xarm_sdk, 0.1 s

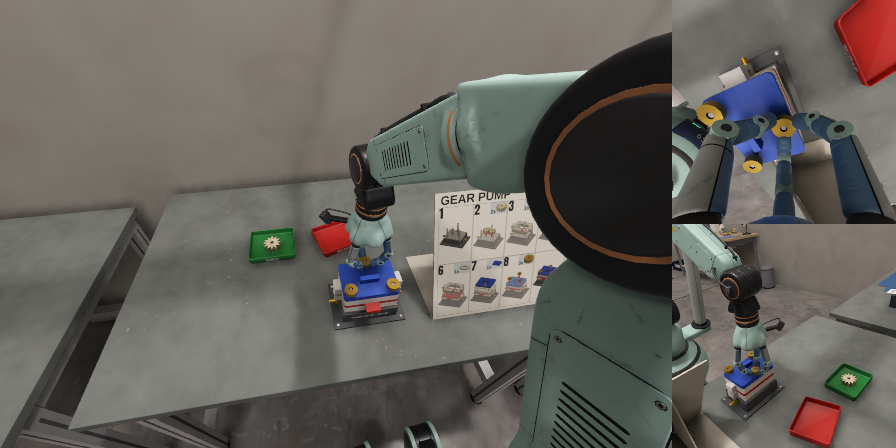R 410 22 125, 0 0 -100, 52 -85 0, 20, tips 0 -18 146, 15 10 146, -16 9 146. Base. Camera 56 188 619, 69 -19 -70, -27 -96 0
arm.set_servo_cartesian([409.7, 21.9, 124.6, -179.9, 0.1, 31.2])
arm.set_gripper_position(122)
arm.move_thumb(0.0, -17.9, 146.1)
arm.move_index(15.2, 10.1, 146.1)
arm.move_middle(-16.0, 9.4, 146.3)
base.move(0.0, 0.0, 0.0)

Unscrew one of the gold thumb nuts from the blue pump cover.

arm.set_servo_cartesian([410.1, 21.7, 125.6, -179.5, 0.0, 59.9])
arm.set_gripper_position(35)
arm.move_thumb(0.0, -0.5, 136.8)
arm.move_index(-6.0, -4.6, 132.1)
arm.move_middle(6.8, -3.3, 132.0)
